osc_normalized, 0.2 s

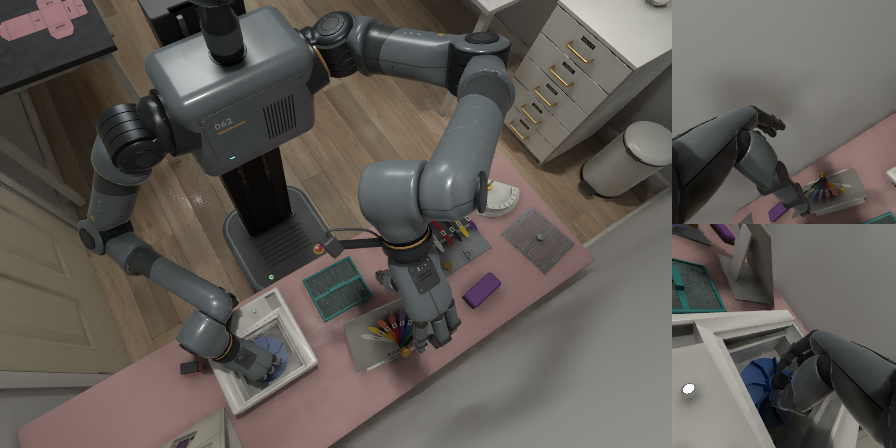R 490 -241 57, 0 1 -100, 88 47 0, 17, tips 17 24 124, 26 70 125, 6 44 74, -13 40 67. L 590 12 462, 0 0 -100, -100 0 0, 96, tips 17 13 122, 29 -106 123, 6 -107 125, -18 -107 121. Base. Camera 612 -144 1043, -31 23 -92, 54 84 3

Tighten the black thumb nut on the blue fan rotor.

[-0.001, 0.002, -0.002, -0.002, 0.000, 0.268, 0.65, 0.000, 0.000, 0.000, 0.000, 0.000, 0.000, 0.000, 0.000, 0.000, 0.000, 0.000, 0.000, 0.000, 0.000, 0.000, 0.000, 0.000, 0.000, -1.00, 0.000, 0.000, 0.000, 0.000, 0.000, 0.000, 0.000, 0.000, 0.000, 0.000, 0.000, 0.000, 0.000, 0.000, 0.000]
